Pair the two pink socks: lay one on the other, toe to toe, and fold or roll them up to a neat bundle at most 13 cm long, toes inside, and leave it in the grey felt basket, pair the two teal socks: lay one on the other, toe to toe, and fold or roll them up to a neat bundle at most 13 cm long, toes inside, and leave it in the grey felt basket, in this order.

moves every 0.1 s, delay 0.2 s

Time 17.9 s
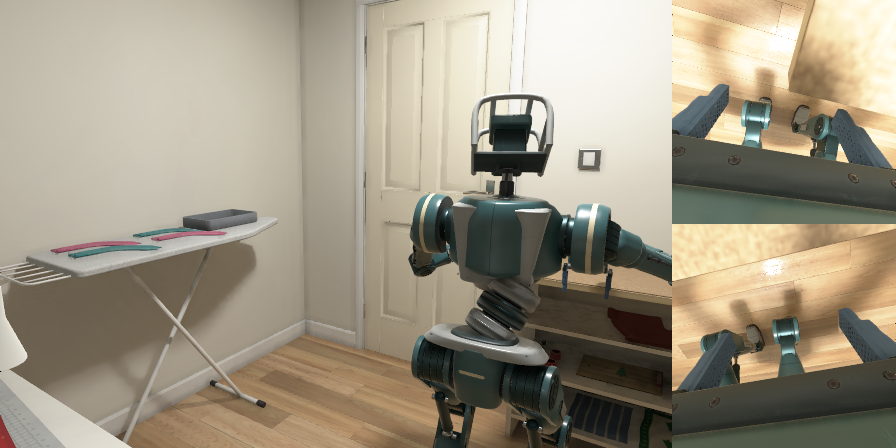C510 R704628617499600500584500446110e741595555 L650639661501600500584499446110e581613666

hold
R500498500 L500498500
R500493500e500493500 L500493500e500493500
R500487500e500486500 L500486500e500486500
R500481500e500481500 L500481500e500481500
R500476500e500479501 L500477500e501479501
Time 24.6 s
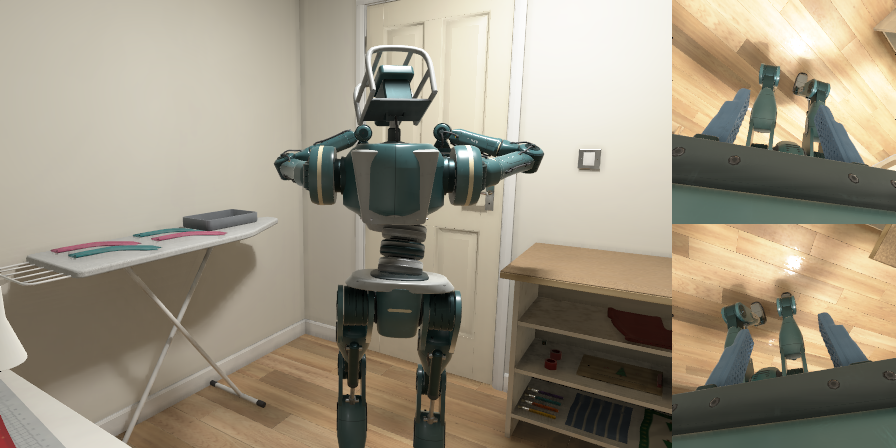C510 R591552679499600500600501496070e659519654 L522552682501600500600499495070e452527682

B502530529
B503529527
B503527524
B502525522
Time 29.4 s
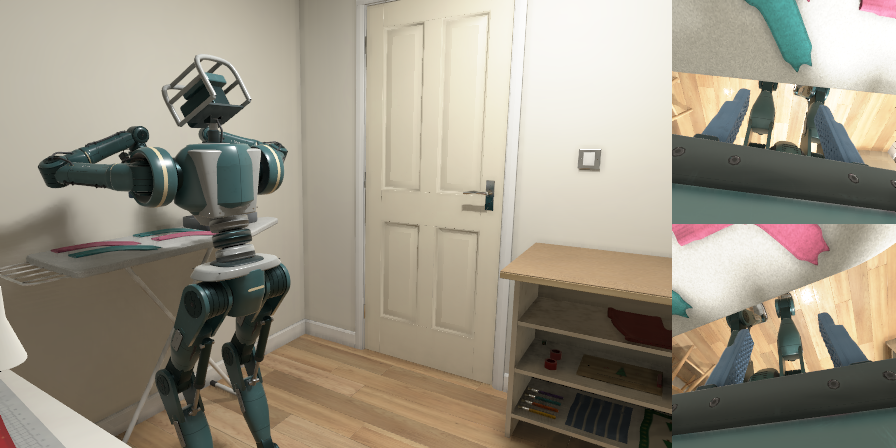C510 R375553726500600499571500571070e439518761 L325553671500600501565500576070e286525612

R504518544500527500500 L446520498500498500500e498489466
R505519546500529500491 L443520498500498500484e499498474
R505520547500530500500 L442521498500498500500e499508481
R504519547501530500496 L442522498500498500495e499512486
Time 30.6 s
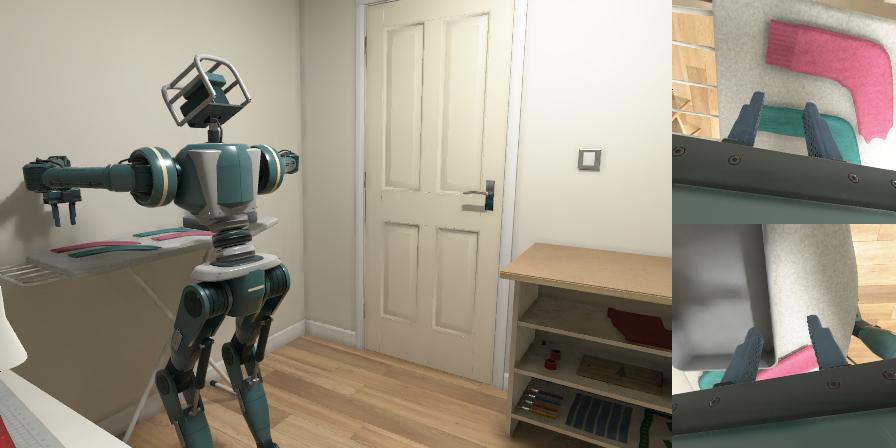C510 R379577785501600499588499453045e450528761 L252580667501600500559500581036e284529599

R500503508501506501500 L489504501
R500500502
hold
hold
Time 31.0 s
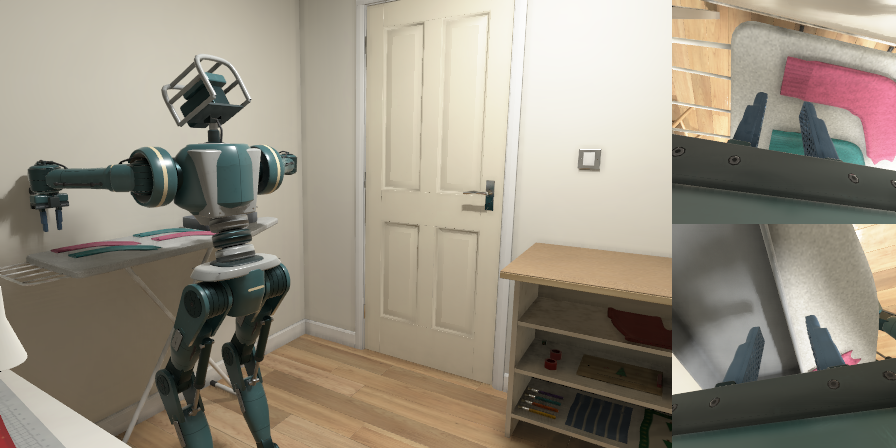C510 R380579791500600500582500442045e449528761 L245582667500600500559500581036e285530603

hold
hold
R500506501500499500500
R501514503499498500500
R501522504499497500500
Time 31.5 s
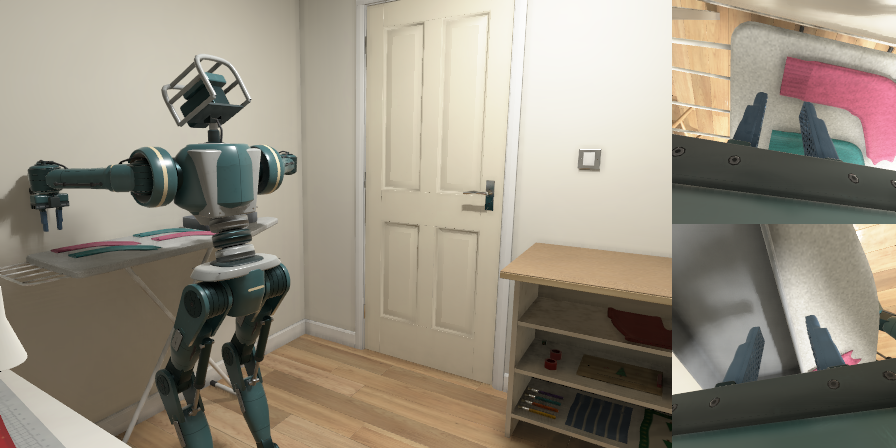C510 R380580791500600500582500443045e449529761 L245582667500600500559500581036e285530603

R501527504500497500500
R501527503
R501524501
R500519500
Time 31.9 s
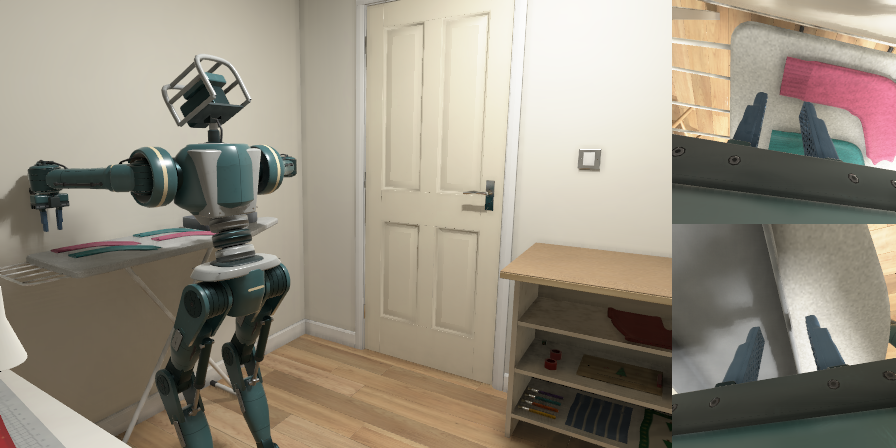C510 R380591792500600499584500446045e448532761 L246582667500600500559500581036e285530602

R500513500
R500506500
hold
hold
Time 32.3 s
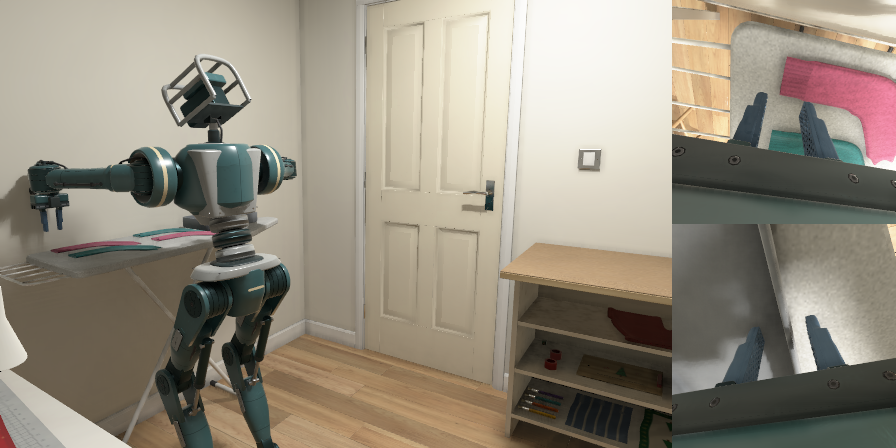C510 R380597792500600499584500446045e448534761 L246582667500600500559500581036e285530602

R500500500500500500460
R500500500500500500460
R500500500500500500460
hold
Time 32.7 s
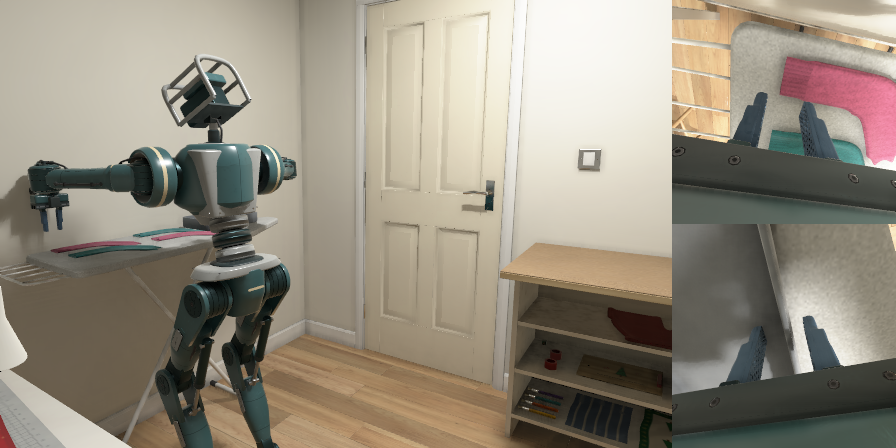C510 R380597792500600500584500446031e448534761 L246582667500600500559500581036e285530603

hold
hold
hold
hold
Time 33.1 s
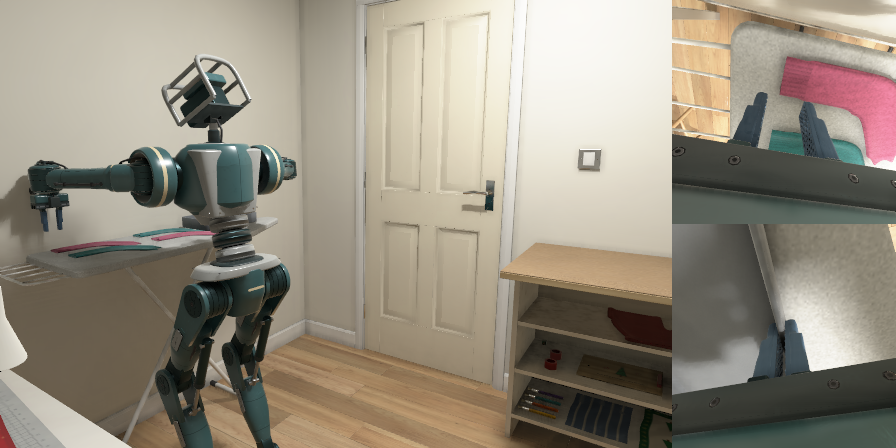C510 R380597792500600500584500446004e448534761 L246582667500600500559500581036e285530603

R500496500
R500490500
R500482500
R500474500 L500500500
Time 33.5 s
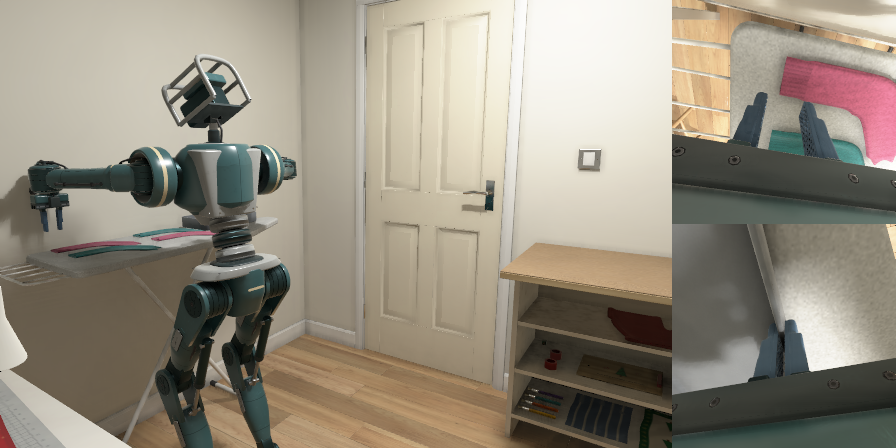C510 R380595792500600499584499446004e448534761 L246582667500600500559500581036e285530603

R500470500e501487501
R500469500
R500473500
R499479500
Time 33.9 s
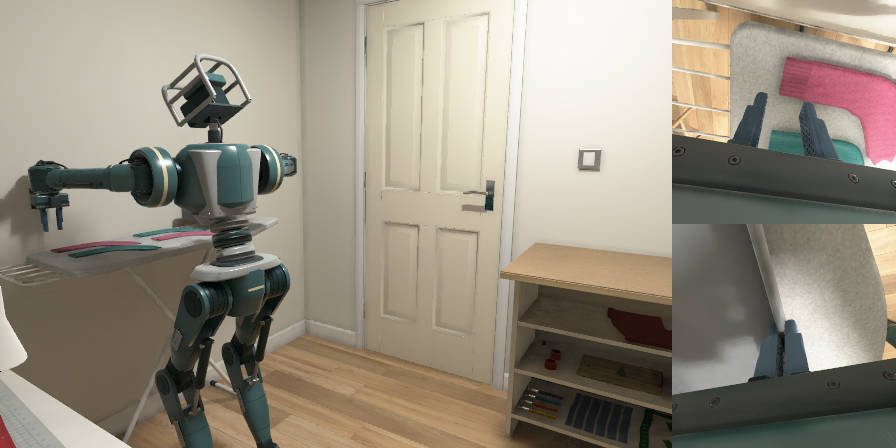C510 R380583792500600499584499446004e448529761 L246582667500600500559500581036e285530603

R499487500
R500495500
hold
hold
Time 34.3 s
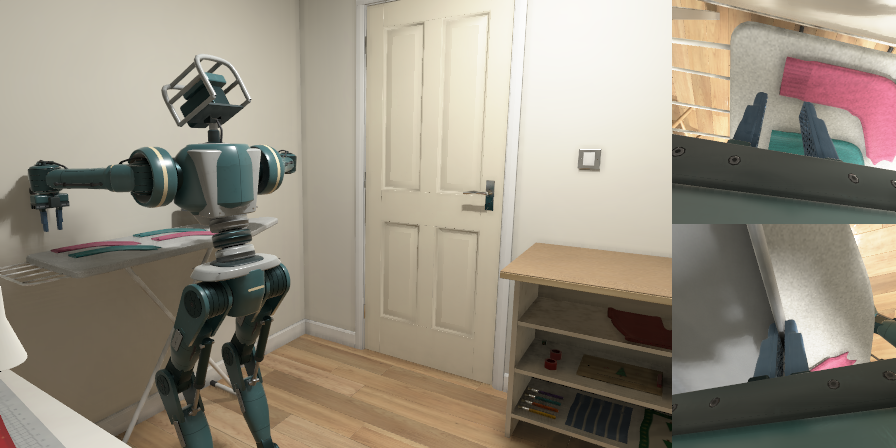C510 R380577792500600499584499446004e448527761 L246582667500600500559500581036e285530603

hold
R504504504
R510509509
R517517514501500501500
R521522518
R524524521
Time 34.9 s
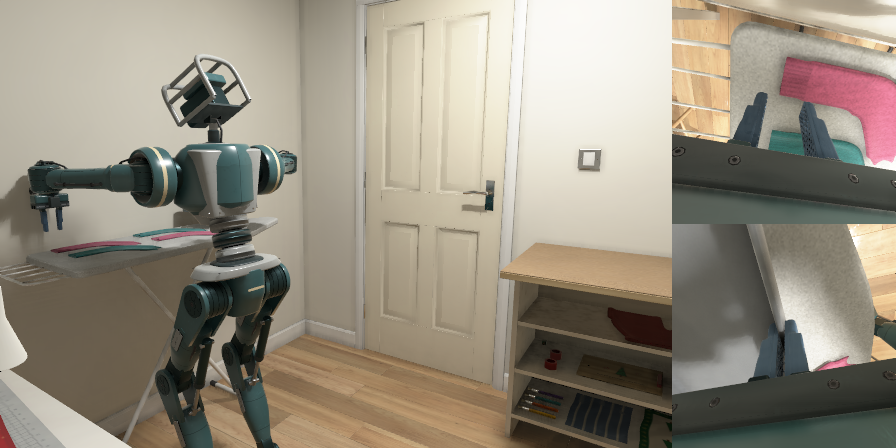C510 R383580795500600500584500446004e451529761 L245582667500600500559500581036e285530603

R523524521
R519524517
R513522511
R507517506
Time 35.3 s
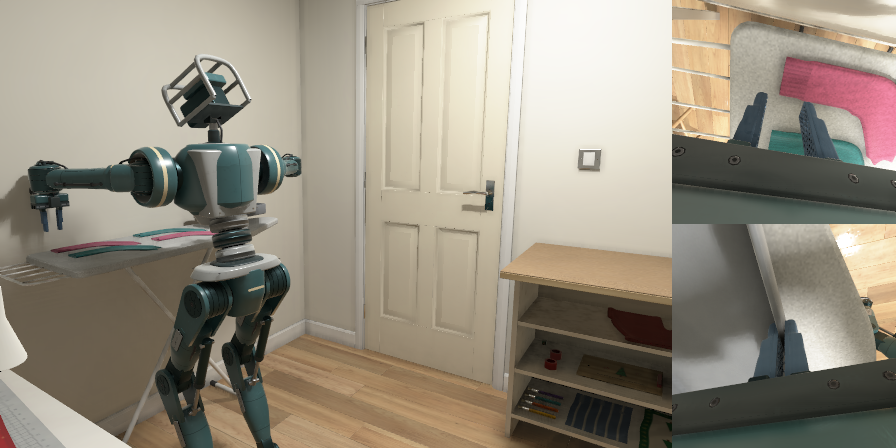C510 R393591804500600500584500446004e454532760 L246582667500600500559500581036e285530603

R503511502501500500524
R500505500
hold
hold
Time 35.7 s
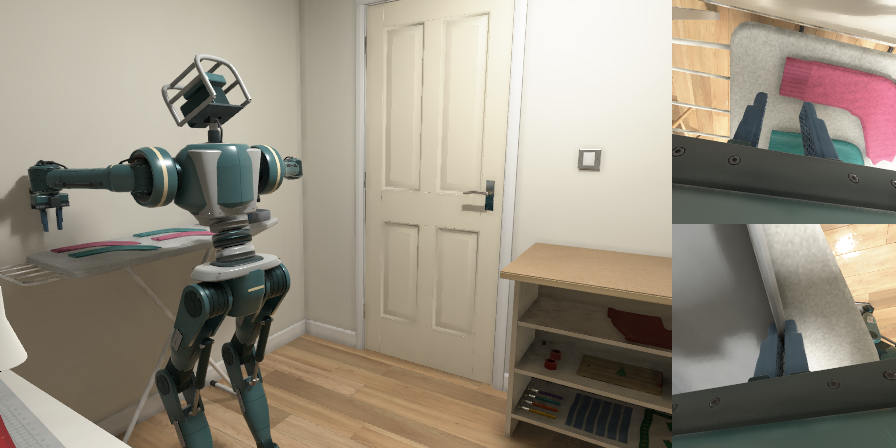C510 R396597806500600500584500446012e455534760 L246582667500600500559500581036e285530603

hold
hold
R500500501
R500494501
R499485500500501500504
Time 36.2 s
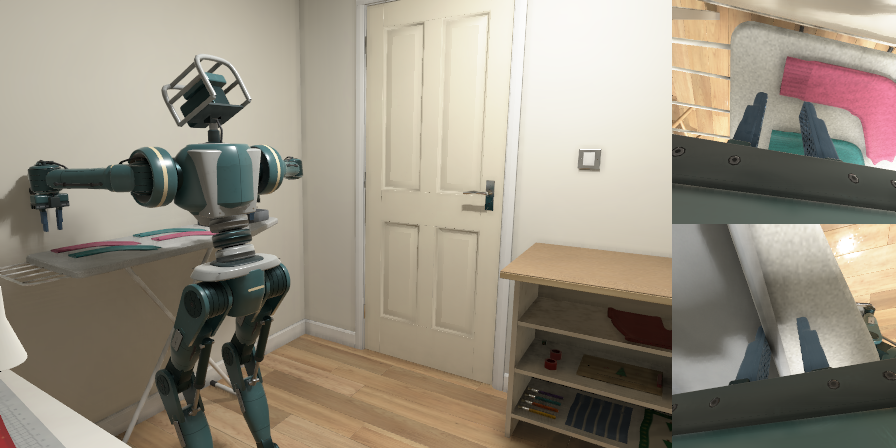C510 R396598806499600501584501446028e455534760 L246582667500600500559500581036e285530603

R497474496500500500500
R493469491500499500506 L500500500
R482476479500497500500
R471487467499495500500 L500501500
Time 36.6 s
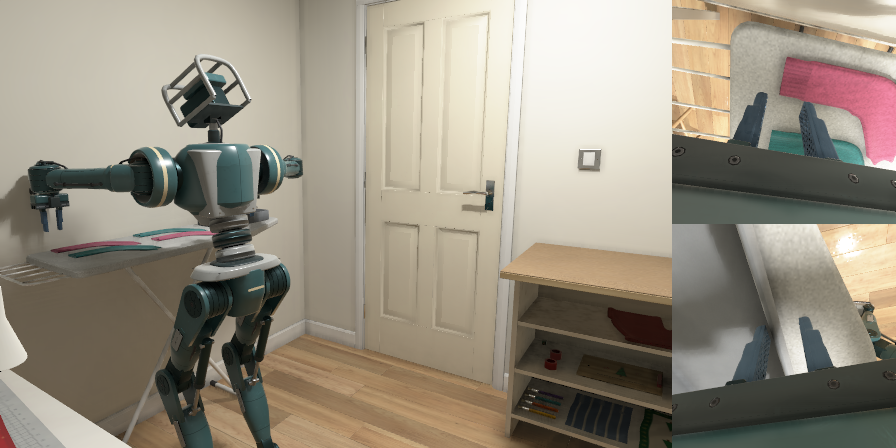C510 R395589805499600501584501446035e455531760 L246582667500600500559500581036e285530603

R464495458499494499500e488496503
R460499454500493499500e484496504 L500501500
R459500453500493500500e479498504
R459500454500493500500 L500501500
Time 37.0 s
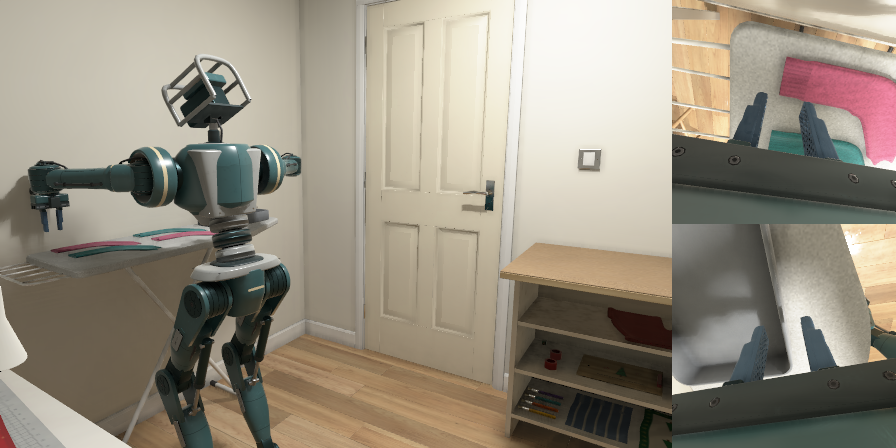C510 R382584790500600500588500453035e450529761 L246582667500600500559500581036e285530603

R459500454500493500500
R459500453499493500500 L500501500
R459500453499493501500
R459500453500493501500 L500501500
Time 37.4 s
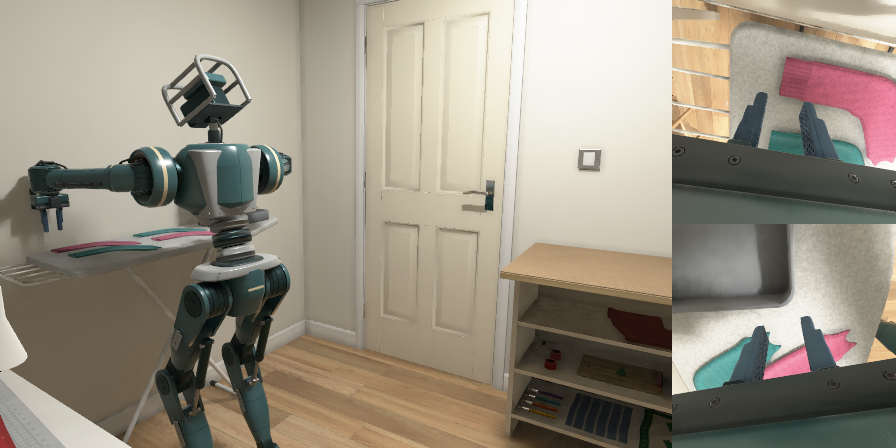C510 R364584769500600501593500463035e437530762 L246583667500600500559500581036e285530603

R460500453500493500500e457498495
R460500453500493500500e455497492 L500501500
R459500453500493500500e454499489
R459500453500493500500e453500484 L501501500
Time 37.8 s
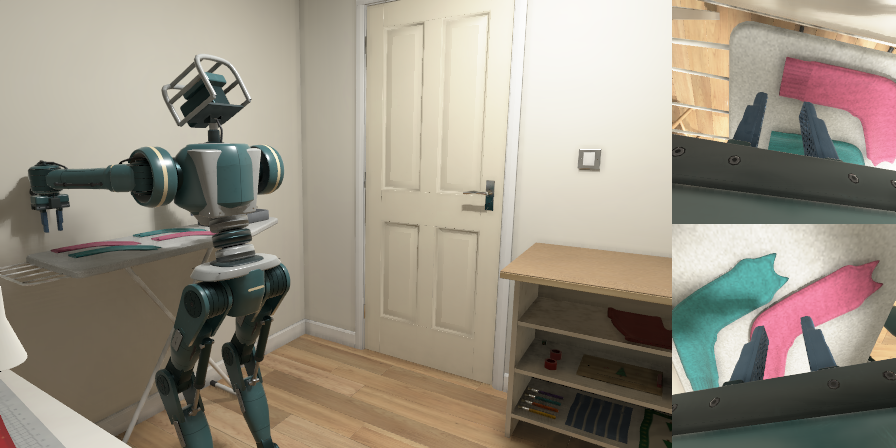C510 R346584747500600501596500473035e418529759 L246583667500600500559500581036e285530603

R459500453500493501500e452500480
R459500453499492501500e454501476
R460500454499492500500e454500472 L500501500
R460500454500493500500 L500501500500500499500
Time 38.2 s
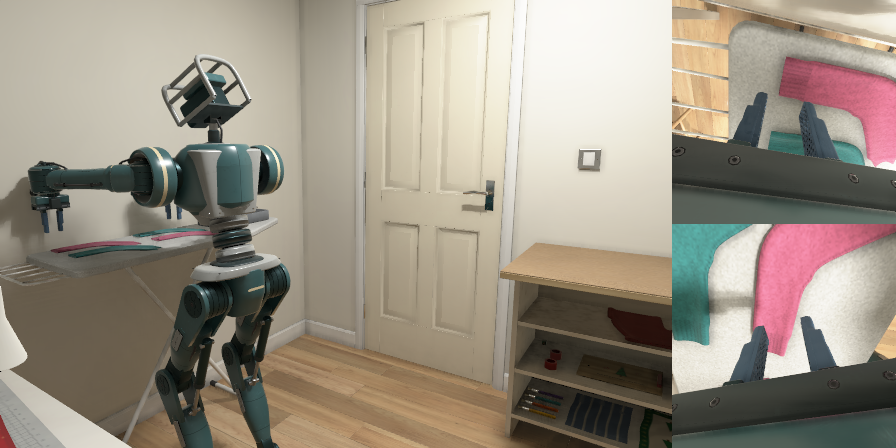C510 R328584726500600501599500484035e396529750 L246583667500600500559500581036e285531602

R460500454500493501500 L500501500
R462500456500494501500
R471500466500495501500
R481500478500496501500 L500500500
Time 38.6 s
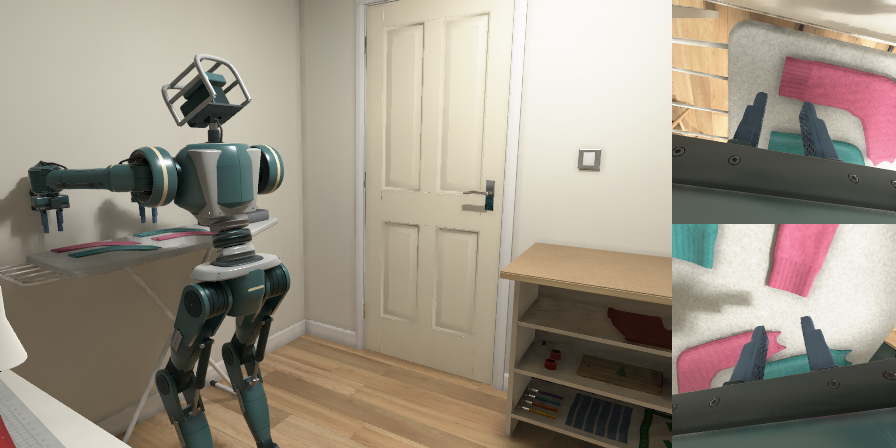C510 R311584706500600500600500495035e378529734 L246584667501600500559500581036e285531603

R491500490
hold
hold
hold
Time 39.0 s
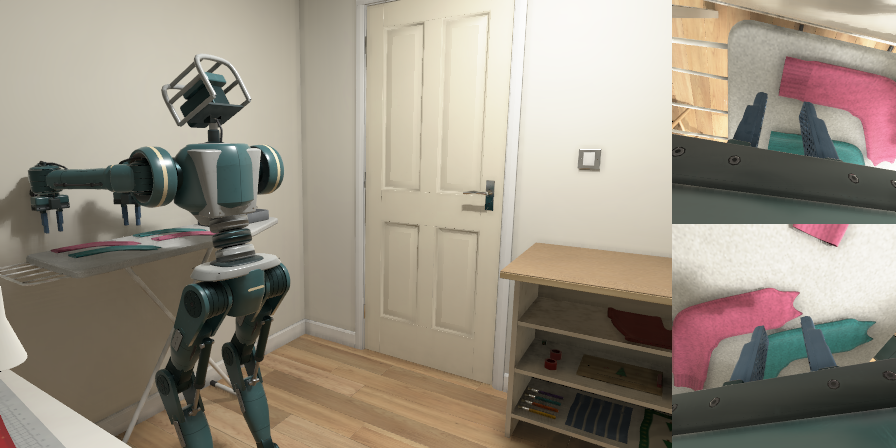C510 R304584697500600500600500499035e373529727 L246584667500600500559500581036e285531603

hold
R499506500 L501507502501499500500
R498514499500501501500 L502515504
R498523498500501502500 L502524505502500499500
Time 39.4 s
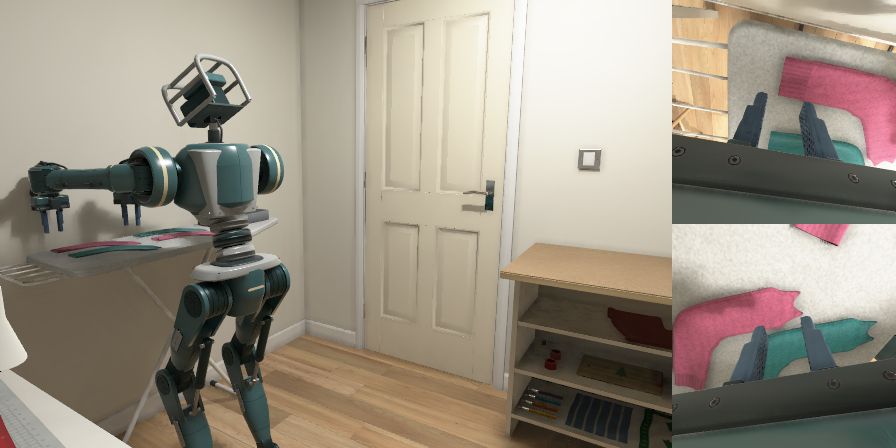C510 R304584697499600500600501499035e373530728 L246584667500600500559500581036e285531603

R498528498 L502529506502500499500
R499528499500500501500 L501528504502499499500
R499523499 L500522502
R500516500 L500515500
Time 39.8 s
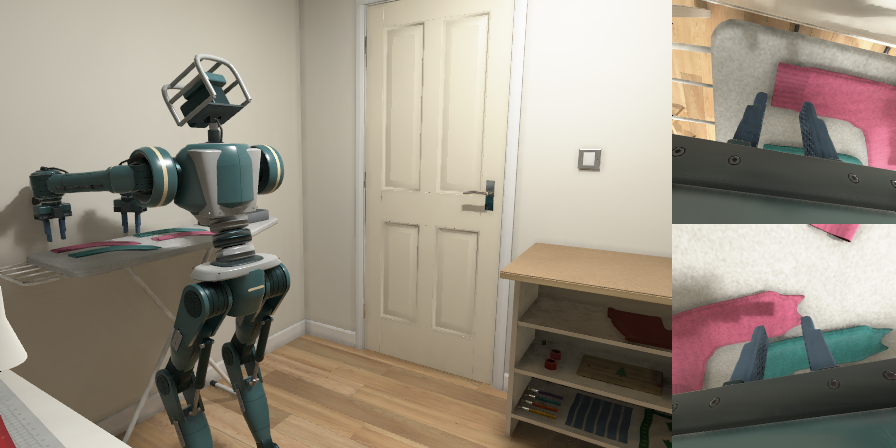C510 R303595696497600500600503498035e373535727 L247595669502600502558497581036e285537604

R500509500 L501510500
R500504500
L500501501
hold
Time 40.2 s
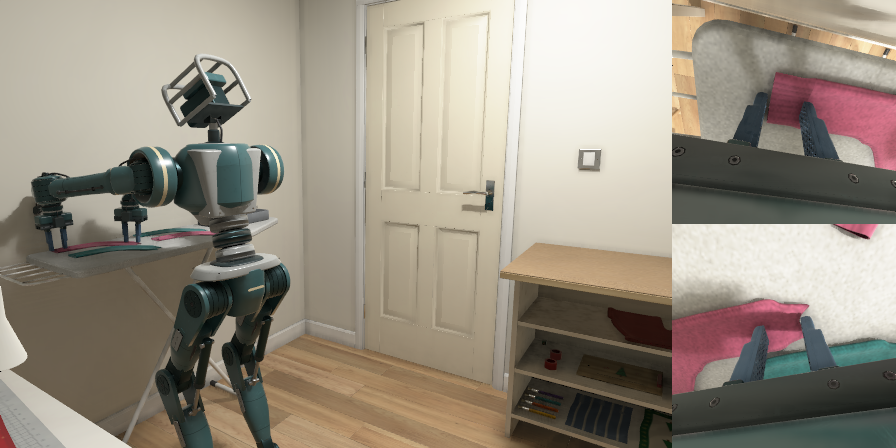C510 R303601696497600500600503498035e373538727 L247601669502600503558496582036e285539604

hold
R500500500
R500501500 L500501500
R500502500 L500502500
R500503500 L500503500
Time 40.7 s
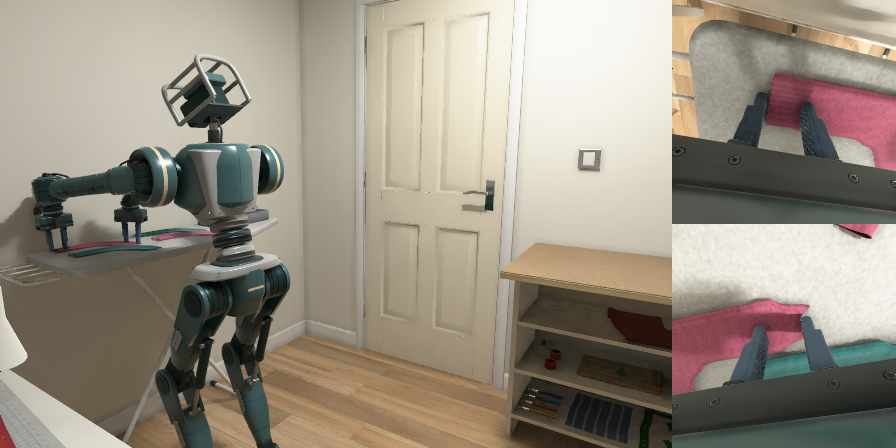C510 R303601696497600500600503498035e373538727 L247601670502600503558496582036e285539604

R500504500 L500503500
R500503500 L500503500
R500503500 L500503500
hold
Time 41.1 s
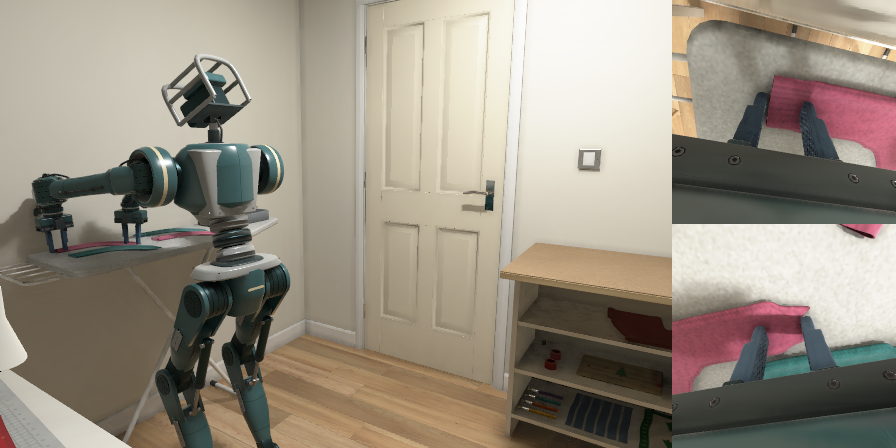C510 R303603696497600500600503498035e373539727 L247603670502600503558496582036e285540604

hold
hold
hold
R500502500 L500503499
R500503500
R500504500
L500504500
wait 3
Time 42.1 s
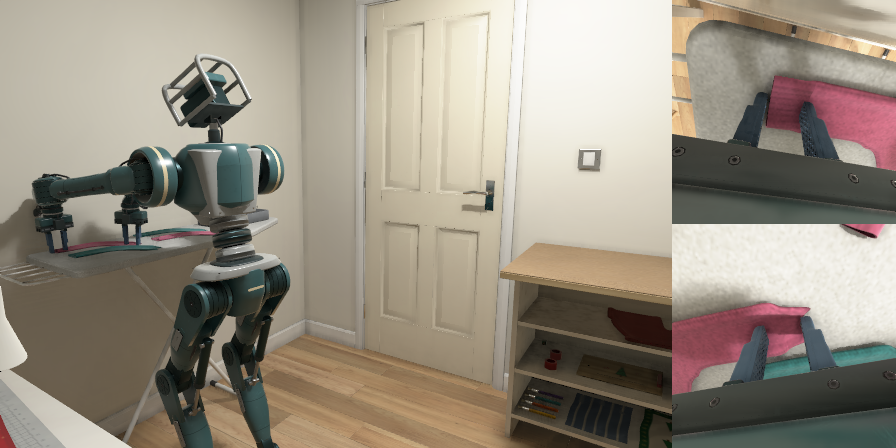C510 R303603696497600500600503498035e373539726 L247603670502600504558496582036e285540604

R500503500
hold
R499503500500500500490 L501504500499500500491
R497503500 L502503502
R495503501500500500490 L503504503499500500490
R495503501500500500492 L502504502499500500491
R494503501500501500490 L502504503500500500490
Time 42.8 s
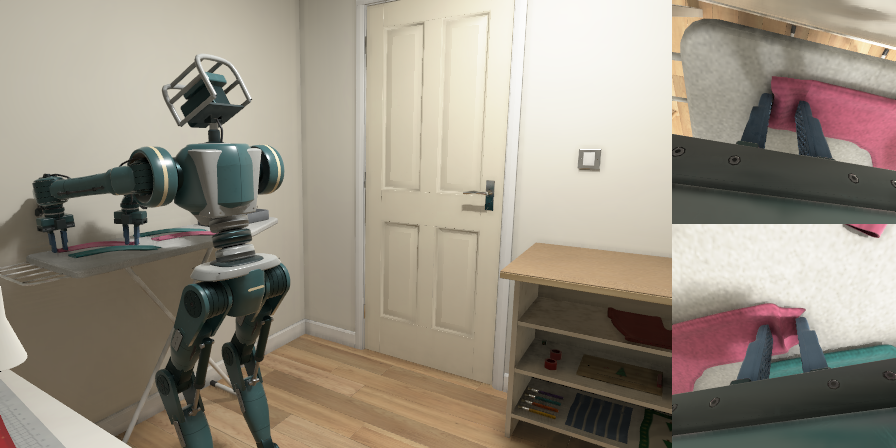C510 R302603696497600500600503498025e372539725 L248603671502600504558496582024e285540605

R495503500500500500491 L502504502499500500491
R495503500500500500492 L502504502499500500493
R495503500500500500495 L501504502
R496503500 L501504502499500500495
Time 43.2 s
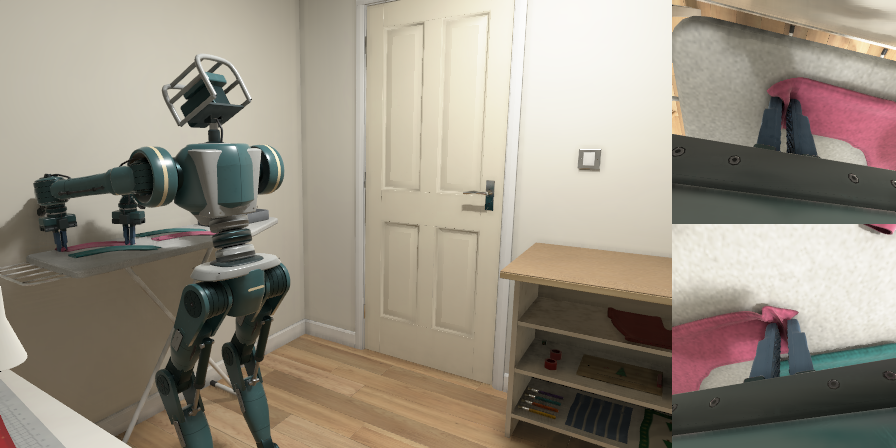C510 R300603696497600500600503498005e371539723 L249602672502600504558496581006e286540606

hold
L501504501
hold
hold
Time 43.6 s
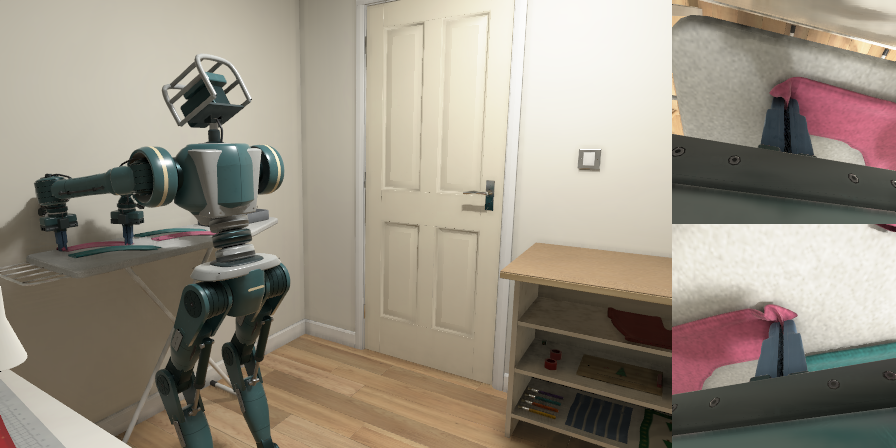C510 R299603696497600500600503498002e371539723 L249602673501600503558497582003e286540607

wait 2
R499497501 L502498501
R501489502 L503490502
R504476503 L504476503
R508465504 L507464505
R517464505 L516464506
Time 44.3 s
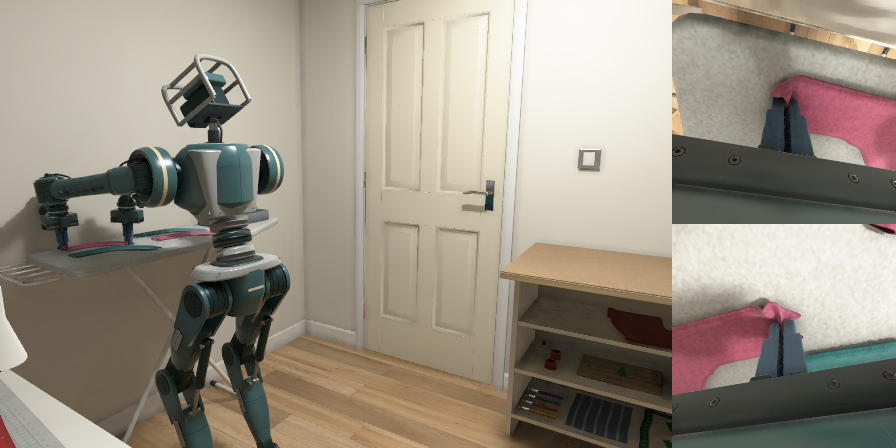C510 R300600697497600500600503498002e371536725 L250599673502600503558497582003e285538606

R527470506 L526470507
R539478507500501499500 L538478508499501500500
R550486508 L548486509e499492497
R556490508500501499500 L554490510499501500500
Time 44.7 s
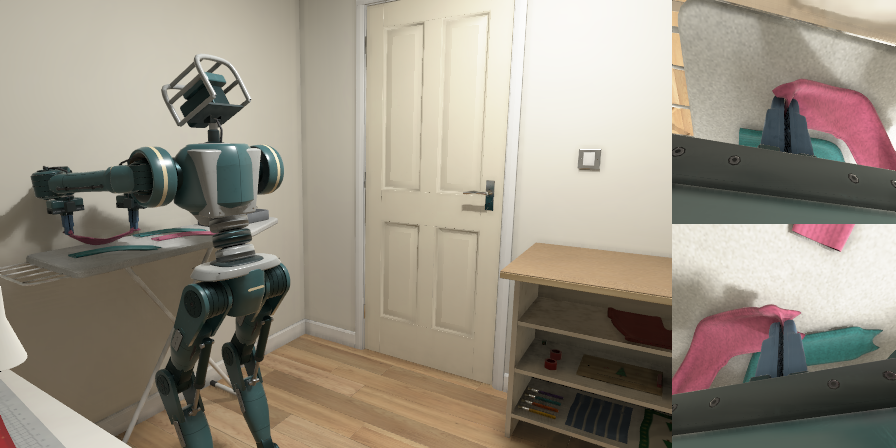C510 R309585699497600500600503498002e379529736 L259585676501600503558497581003e285533604

R559492508 L556491510499501500500
R559492508500501498500 L556491511499501500500
R558492508 L555492511499501500500
R556493508499501498500 L553492510499501500500
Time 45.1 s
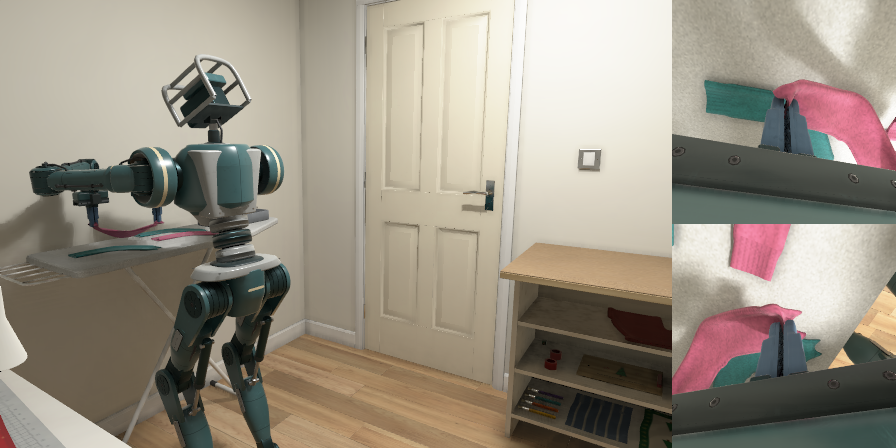C510 R334581703497600501600503497002e397527750 L283580681501600502559498580003e285531606

R551494507 L549493509
R538495505 L536495506
R524497503500500498500 L522497504499501500500
R511499501 L510498502
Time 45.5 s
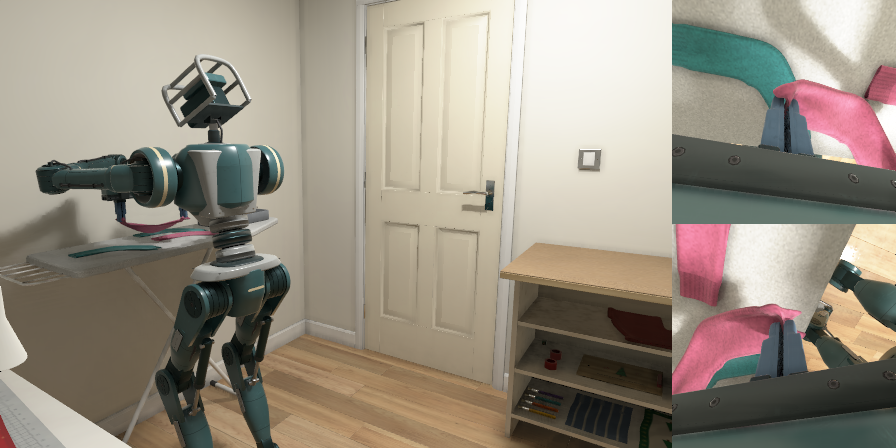C510 R357577707498600500600502495002e414526758 L305577685500600501560499580003e286531613

hold
hold
hold
hold
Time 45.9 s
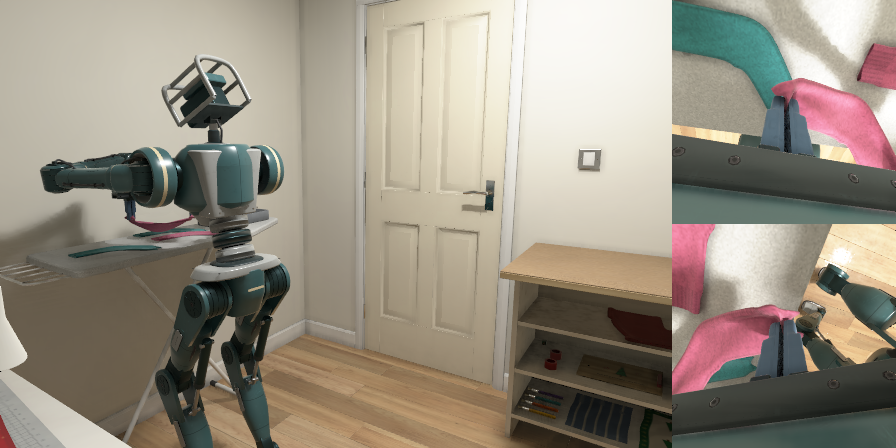C510 R361577707500600500600500496002e416526759 L309576686500600500561500579003e286530615

B500498500
B503494500
B506488500
B509481500
B512476500
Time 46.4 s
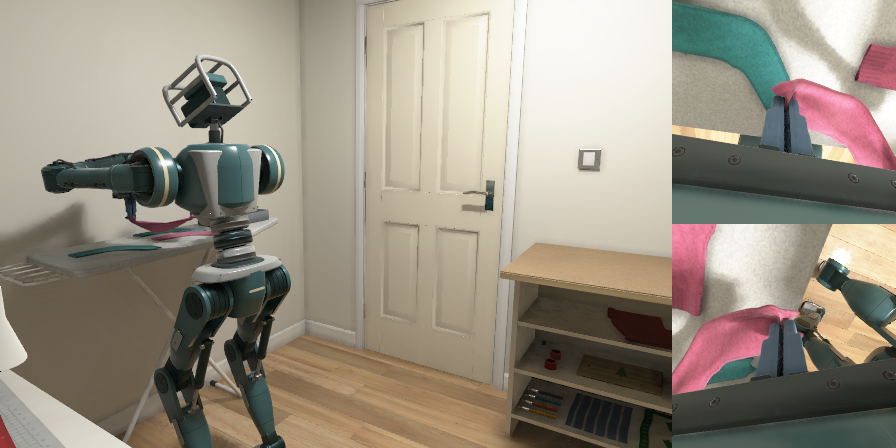C510 R362577710500600500600500496002e416526761 L310576688500600500561500579003e287531617

B514472500
B516469500
B517467500
B517466501
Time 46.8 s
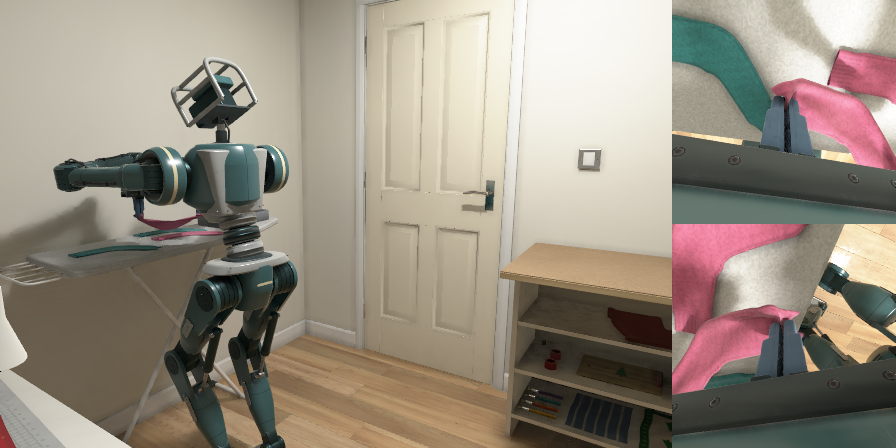C510 R365577723500600500600500496002e420526774 L313576702500600500561500579003e290531630

B516466501
B515468500
B514472500
B512476500
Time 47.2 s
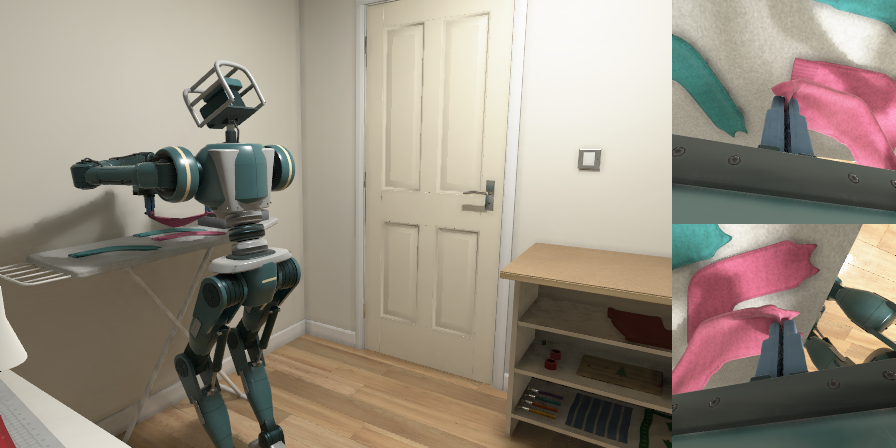C510 R369577739500600500600500496002e424526790 L317576718500600500561500579003e295531646

R500500499 B509481500
B506487500
B504493500
hold
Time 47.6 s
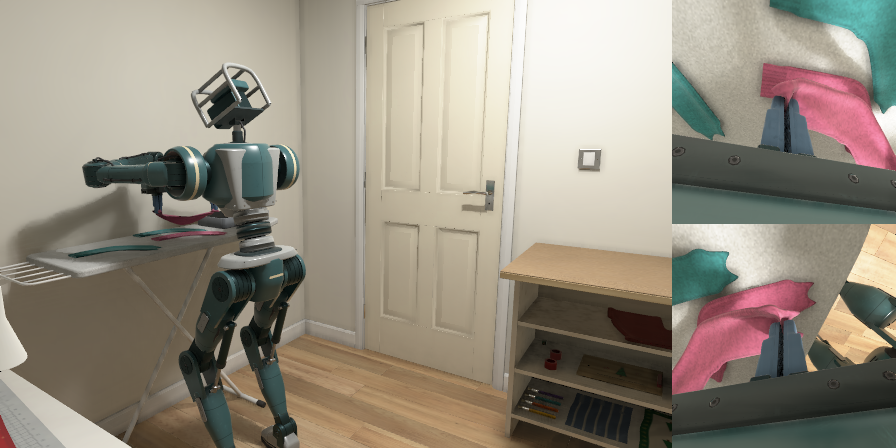C510 R372577749500600500600500496002e426526800 L320576727500600500561500579003e297531656

hold
hold
hold
hold
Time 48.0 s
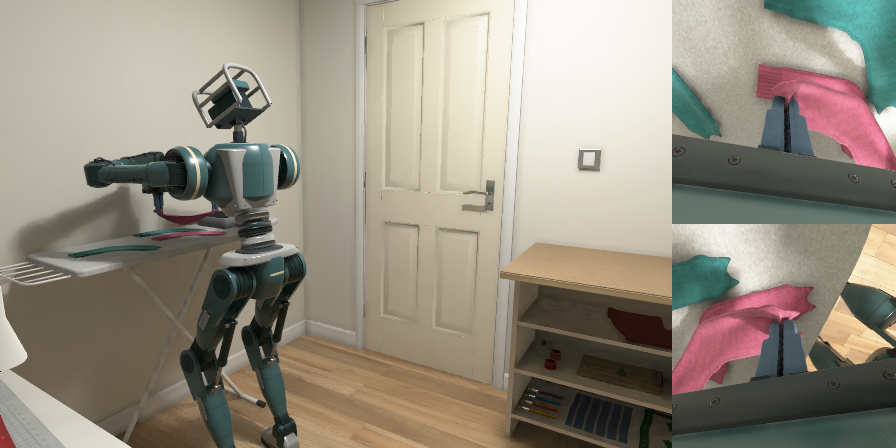C510 R372577749500600500600500496002e426526800 L320576728500600500561500579003e297531656

R501508502500499500500 L501508501500499500500
R502518504 L502518501500498500500
R503527505500498500500 L503527501500498500500
R503531505500498500500 L504532499500498501500
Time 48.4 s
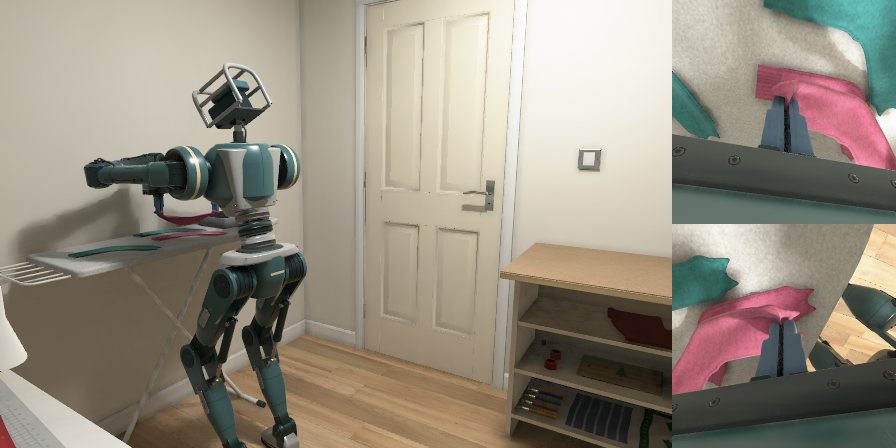C510 R372581750500600500600500496002e427528801 L320580728501600500559500580003e297533657

R504530499 L505531496
R505527493500499500500 L505526492500499500500
R505523490 L504522489
R505518489500500501506 L504518488500500500514
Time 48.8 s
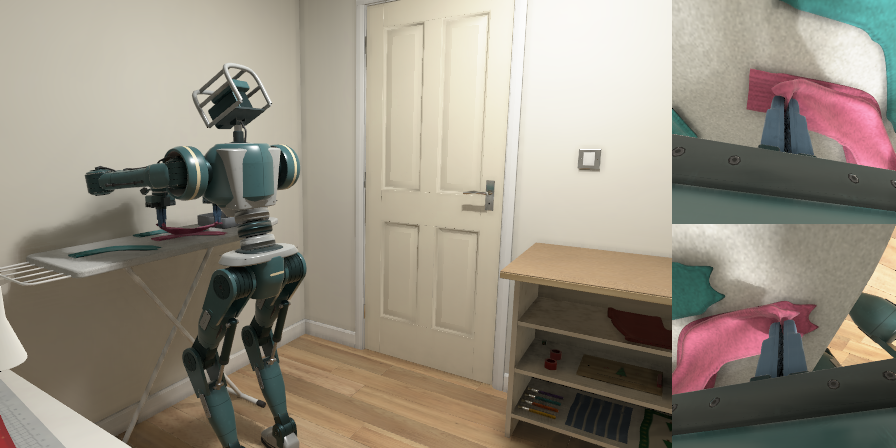C510 R374594749500600500600500499002e429535801 L322593726500600500558500582003e298539655

R504511492500500502500 L502512490501500499505
R502505497500500503514 L500506493502500498512
R501501500500500504500 L497501495503500498500
R500500501500500504520 L496499496504500498520
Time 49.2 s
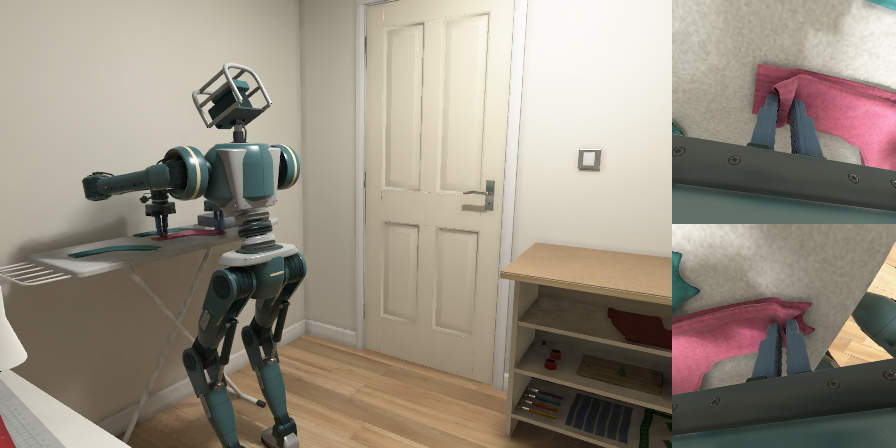C510 R376599746497600500600503499015e429539801 L323598722502600502557498582017e297542650

R500500501500500504500 L496499497504500497500
R500501501500500504514 L496501497503500497514
R500505501500500503500 L498505498
R500509501 L499509499
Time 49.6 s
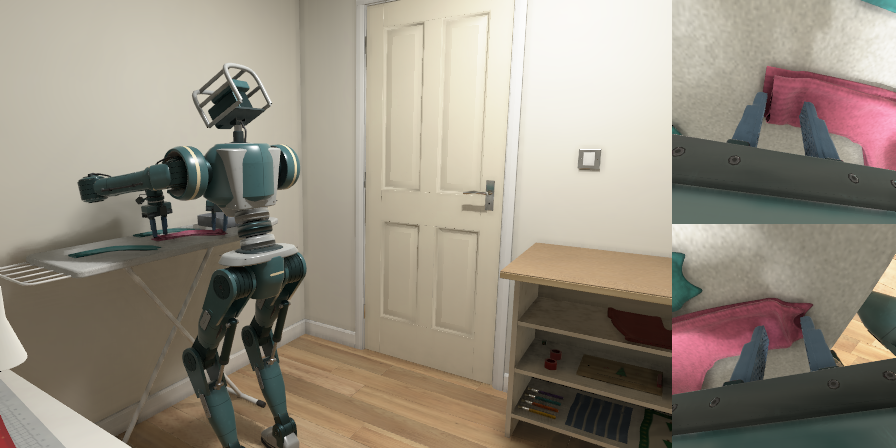C510 R376599747491600500600509499043e432539801 L321598720505600507557491582044e297543644

R500509501 L499510500
R500507501 L500508500
R500504500 L500504500e499498498
hold
